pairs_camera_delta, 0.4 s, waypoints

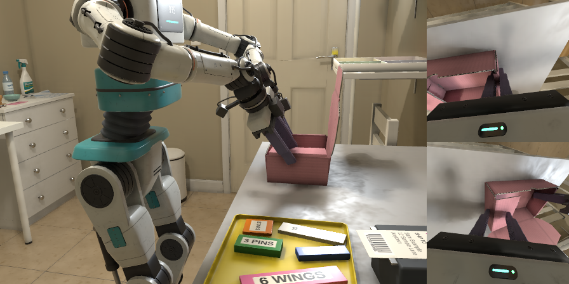R 197 24 958, 56 68 48, 21 -67 71, 47. L 254 22 1174, 45 88 12, 26 -26 93, 9. Base. Camera 361, -4 -97 -26

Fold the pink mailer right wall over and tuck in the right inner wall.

R: position x=-2 y=+5 z=-5 rotation rx=-0.2 ry=+0.0 rz=-0.2 grip=-18 | L: position x=+0 y=+0 z=+0 rotation rx=+0.1 ry=+0.1 rz=+0.0 grip=-1 | base forward=+0 left=+0 turn_left=+0.0
